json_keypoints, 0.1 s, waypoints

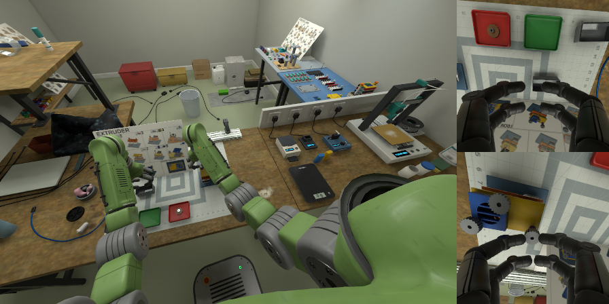R 602 -17 111, 16 3 -99, -17 99 0, 17, tips 18 -17 130, 18 16 131, -18 9 128, -18 -9 128. L 543 251 143, 0 -4 -100, 2 100 -4, 22, tips 18 19 131, 18 -19 131, -18 -19 131, -18 19 131. Base. Camera 107 -21 786, 60 -19 -78, -29 -96 0
{"right": {"points": [582.8, -21.0, 229.4, 605.1, -35.8, 111.0, 598.9, 1.0, 111.1], "thumb": [18.0, -17.3, 130.4], "index": [18.4, 16.1, 130.6], "middle": [-18.4, 8.9, 128.2], "ring": [-18.4, -9.2, 128.2]}, "left": {"points": [542.7, 255.6, 263.3, 543.1, 272.3, 142.7, 542.3, 230.1, 144.2], "thumb": [18.5, 19.3, 131.0], "index": [18.4, -18.9, 130.5], "middle": [-18.4, -18.8, 130.6], "ring": [-18.4, 18.6, 130.6]}, "base": [0.0, 0.0, 0.000]}

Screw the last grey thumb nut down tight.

{"right": {"points": [583.8, -20.0, 227.5, 593.9, -40.5, 109.1, 606.9, -21.2, 109.2], "thumb": [18.0, -12.2, 127.5], "index": [18.4, 7.9, 127.6], "middle": [-18.4, 8.4, 127.5], "ring": [-18.4, -8.8, 127.5]}, "left": {"points": [543.2, 255.2, 263.2, 543.1, 272.2, 142.6, 542.3, 230.2, 144.0], "index": [18.4, -18.8, 130.5], "middle": [-18.4, -18.9, 130.5], "ring": [-18.4, 18.7, 130.6]}, "base": [-0.1, 0.0, 0.000]}
